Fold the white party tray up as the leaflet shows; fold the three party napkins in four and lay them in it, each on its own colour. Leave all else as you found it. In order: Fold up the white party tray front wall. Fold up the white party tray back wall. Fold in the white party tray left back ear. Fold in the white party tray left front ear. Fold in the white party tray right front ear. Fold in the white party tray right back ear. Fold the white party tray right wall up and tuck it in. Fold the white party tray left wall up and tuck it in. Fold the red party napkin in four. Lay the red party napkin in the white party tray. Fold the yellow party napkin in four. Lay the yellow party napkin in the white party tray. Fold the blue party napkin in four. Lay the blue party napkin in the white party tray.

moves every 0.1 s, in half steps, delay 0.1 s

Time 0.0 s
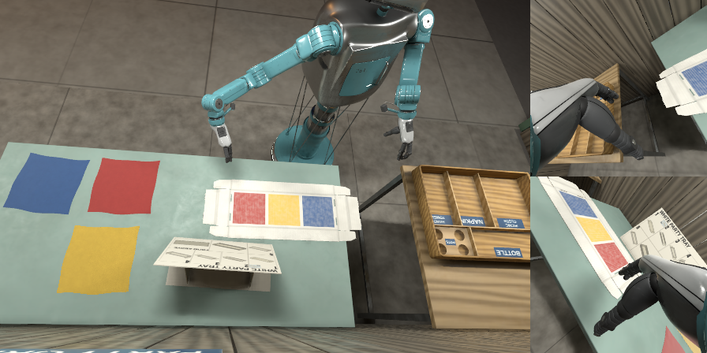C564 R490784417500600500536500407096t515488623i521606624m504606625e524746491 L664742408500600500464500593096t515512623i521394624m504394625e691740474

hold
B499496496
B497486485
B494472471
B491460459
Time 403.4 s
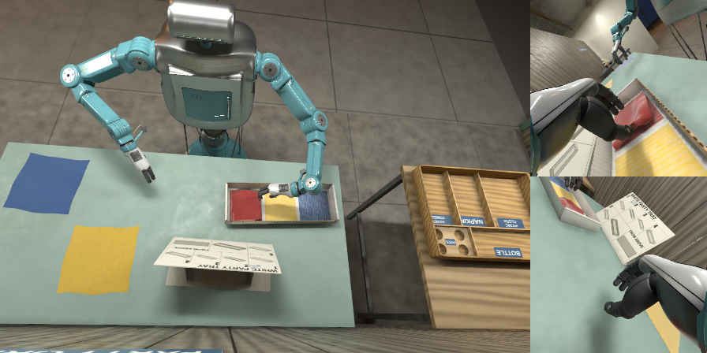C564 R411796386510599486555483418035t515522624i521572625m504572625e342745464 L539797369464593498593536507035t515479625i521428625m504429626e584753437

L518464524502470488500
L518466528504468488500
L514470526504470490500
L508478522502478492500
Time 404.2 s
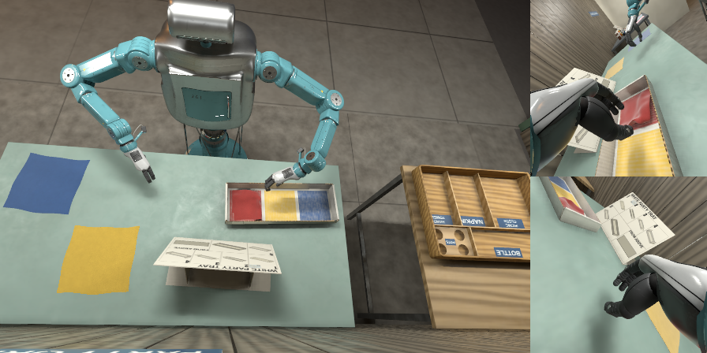C564 R411796387510599486555483418035t515522624i521572625m504572625e342745464 L544787376478597491590524537035t515479625i521428625m504429626e599740454

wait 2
B500499500
B500494500
B500486500
B500475500
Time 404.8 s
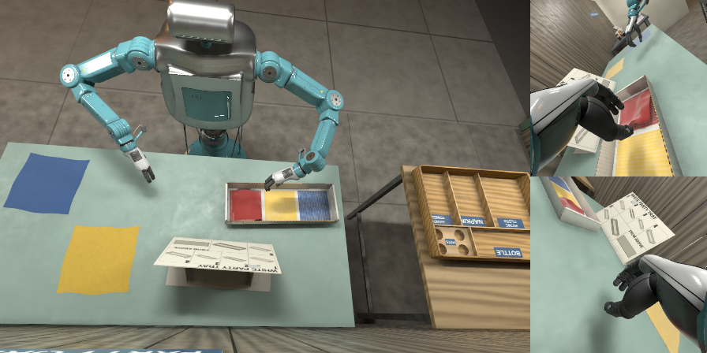C564 R410796387510599486555483418035t515522624i521572625m504572625e341745464 L543787376477597491590524536035t515479625i521428625m504429626e598740454

B500465500
B500456500
B500448500
B500442500
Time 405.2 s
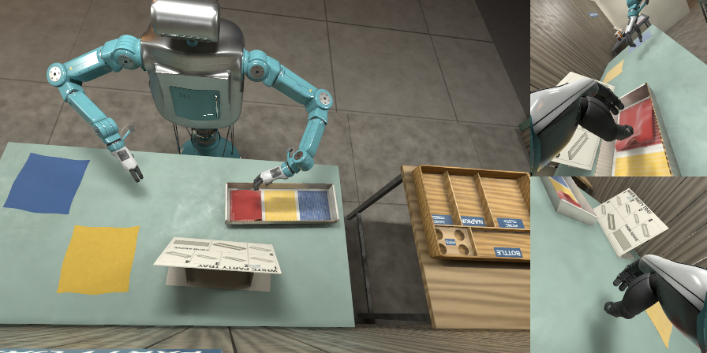C564 R396796387510599486555483418035t515522624i521572625m504572625e327745464 L529787377477597491590524536035t515479625i521428625m504429626e584740454

B501438500
B501435501
B500433501
B500433500
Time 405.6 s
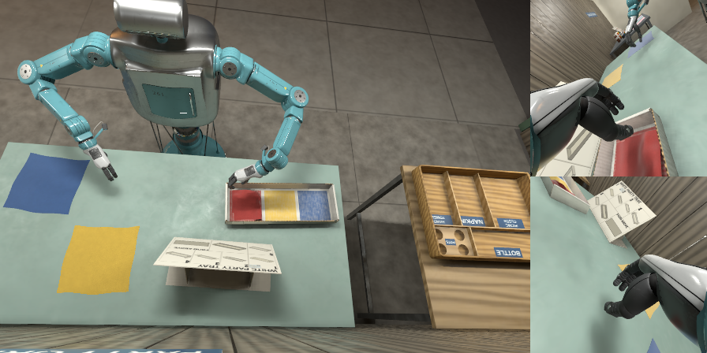C564 R369796387510599486555483418035t515522624i521572625m504572625e300745464 L502787377477597491590524537035t515479625i521428625m504429626e557740454

B500434500
B500438500
B500443500
B500450500
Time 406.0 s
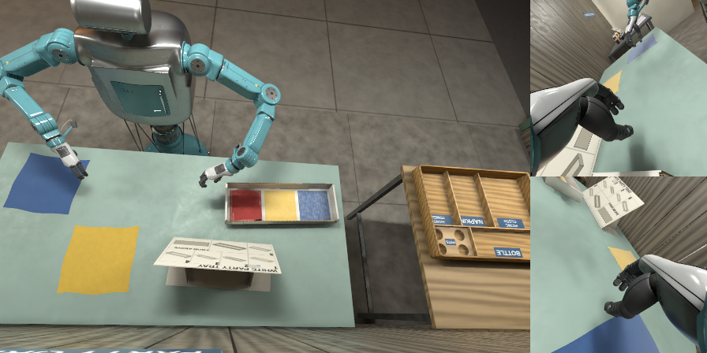C564 R340796387510598486555483418035t515522624i521572625m504572625e271745465 L473787377478597491590524537035t515479625i521428625m504429626e528740455

B500457500
B500466500
B500475500
B500485500
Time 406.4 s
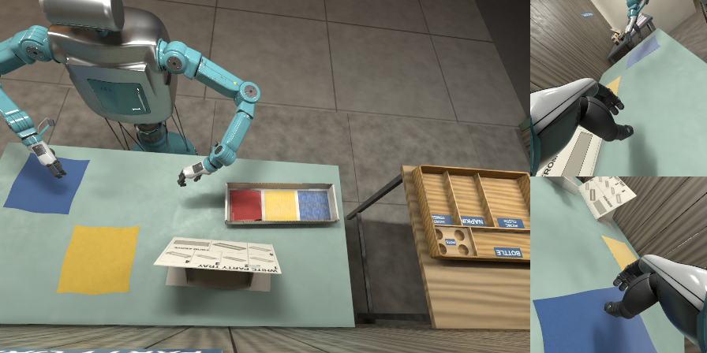C564 R320796387510598486555483418035t515522624i521572625m504572625e252745465 L454787377478597491590524537035t515479625i521428625m504429626e509740455

hold
hold
R512498488500504500500t500498500i500502500m500502500 L486502494500494500500m500499500 B500500500
R520500474502508502500t500495500i500505500m500505500 L464502486502486498500t500505500i500495500m500494500
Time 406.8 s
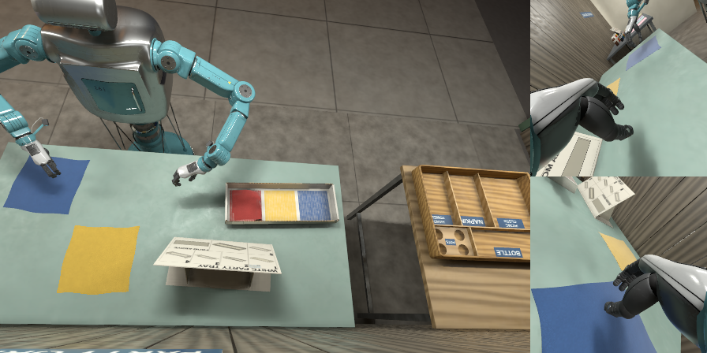C564 R317796387510598486555483418035t515522624i521572625m504572625e248745465 L450787377478597491590524537035t515479625i521428625m504429626e505740455

R530500456504512502500 L440506479504476496500
R537500444504514502500 L428508471504468494500
R543498438504516502500 L424510467502466496500
R543498438502516504500 L424510463502466496500
